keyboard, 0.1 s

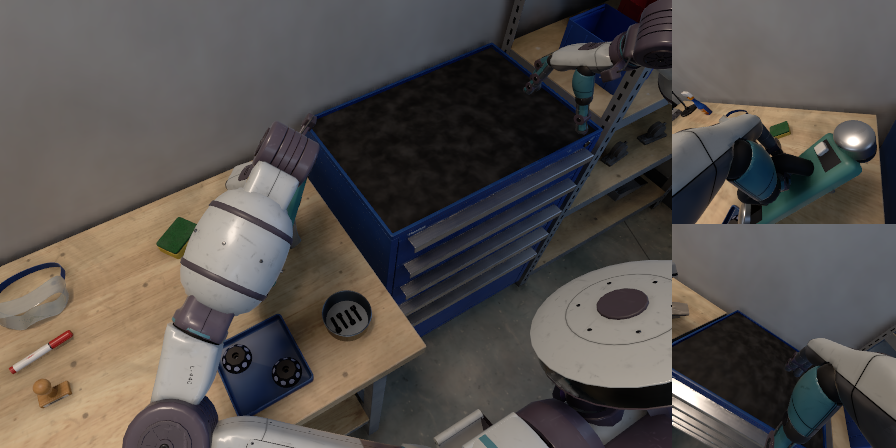R 430 702 782, 0 100 0, -49 0 87, 119, tips 21 -13 152, 30 130 154, 6 130 155. L -163 795 605, 17 98 9, 95 -14 -29, 0, tips 20 -52 151, 30 -63 153, 4 -59 151. Camera 1032, -3 82 57, 100 3 0

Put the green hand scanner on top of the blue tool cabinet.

L> d16 r1 w18 e2 middle 1 1 -1
